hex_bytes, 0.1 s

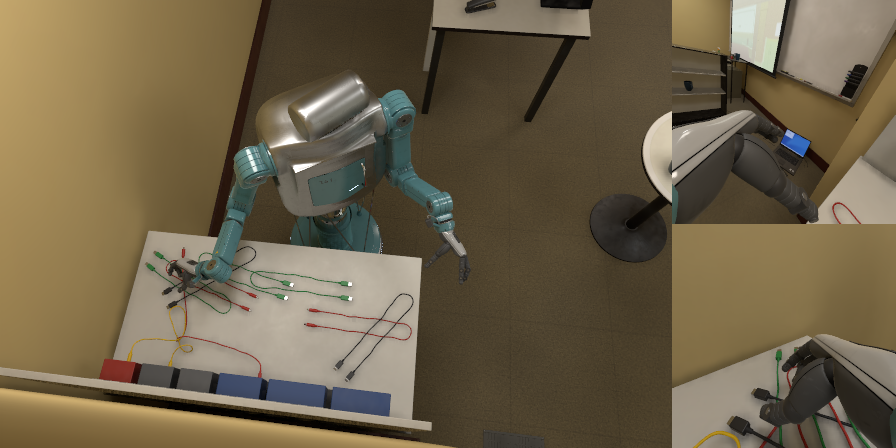R -640 1713 495, -59 69 -41, -57 0 82, 38, tips 16 11 125, 15 84 125, 6 43 74. L 279 1589 477, -37 58 -73, -89 0 46, 96, tips 15 12 123, 21 -106 124, 4 -106 125. Base. Camera 1781, -4 92 38, 100 4 0

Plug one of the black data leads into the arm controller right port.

7EC8188767F27F4819C358008188018007D3801800800800800800800800800800000800800800800800800800800800800800800
